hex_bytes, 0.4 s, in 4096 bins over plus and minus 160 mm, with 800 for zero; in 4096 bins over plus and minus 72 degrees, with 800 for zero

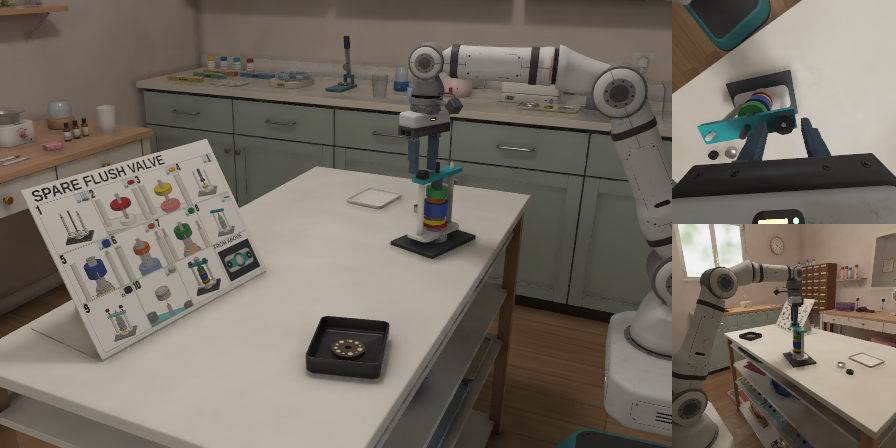R 189 402 1413, 0 100 -1, -78 -1 -63, 44. Base. Camera 597, 0 35 93, 100 0 0

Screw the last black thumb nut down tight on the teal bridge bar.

7C27C36A9800800800992800800800
